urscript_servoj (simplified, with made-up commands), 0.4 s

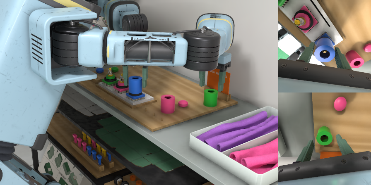R joints 116 40 -89 84 -92 88 -151, 585 -249 85, 1 0 -100, -26 97 0, 63. L joints 120 1 -94 100 90 -85 -41, 381 -82 85, 0 0 -100, 63 -78 1, 55. Torso joints 381. Base. Camera -385 -1217 612, 52 76 -38, 82 -57 0
right: servoj([2.0284, 0.6963, -1.5566, 1.4693, -1.6065, 1.5443, -2.6323])
right: rq_move(109)
left: servoj([2.0925, 0.0116, -1.6445, 1.7524, 1.5707, -1.4919, -0.7222])
left: rq_move(126)
set_torso([0.381])
set_base([0.000, 0.000, 0.0000])

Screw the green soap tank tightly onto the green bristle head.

right: servoj([2.0293, 0.6964, -1.5561, 1.4698, -1.6063, 1.5448, -2.6321])
left: servoj([2.0893, 0.0092, -1.6412, 1.7519, 1.5664, -1.4997, 0.0993])
